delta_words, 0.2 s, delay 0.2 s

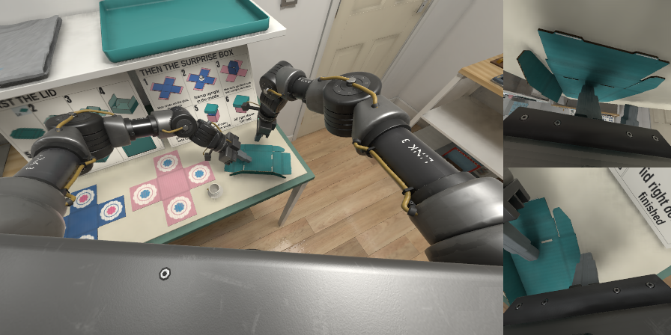R 25 601 512, -24 97 0, 5 1 100, 0. L -14 612 411, 72 70 -3, 5 -1 100, 0. Base. Head 3 59. Camera 635, 0 85 52, 100 0 0

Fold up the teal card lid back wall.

R right 1 down 4 away 3 tipaway 0 L left 1 down 9 near 1 tipleft 1 B500500500 E499500
